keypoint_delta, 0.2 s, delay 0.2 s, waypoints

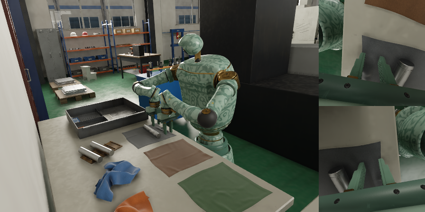R -58 549 1258, -1 100 0, 85 1 52, 30. L 16 549 1130, 0 100 0, -85 0 -52, 30. Base. Camera 570, -2 32 95, 100 7 0

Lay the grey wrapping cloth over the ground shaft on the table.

R498507500503501501503500501 L499508500500500501500500501 B500500500
